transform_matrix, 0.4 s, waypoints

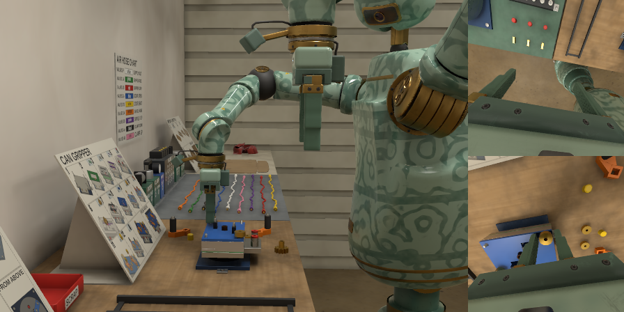R 477 -76 90, 1 0 -100, 9 -100 0, 32. L 275 413 325, 0 0 -100, 0 -100 0, 110. Base. Camera 324 1140 384, 8 -99 -12, -100 -8 0
right matrix: 0.996 0.087 0.008 0.477 0.087 -0.996 0.000 -0.076 0.008 0.000 -1.000 0.090; gripper: 0.032
left matrix: 1.000 0.001 0.003 0.275 0.001 -1.000 0.000 0.413 0.003 0.000 -1.000 0.325; gripper: 0.110
base: 0.000 0.000 0.000

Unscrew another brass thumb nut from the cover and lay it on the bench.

right matrix: 0.711 -0.703 0.005 0.477 -0.703 -0.711 0.007 -0.077 -0.001 -0.009 -1.000 0.090
left matrix: 1.000 0.001 0.003 0.275 0.001 -1.000 0.000 0.414 0.003 0.000 -1.000 0.325
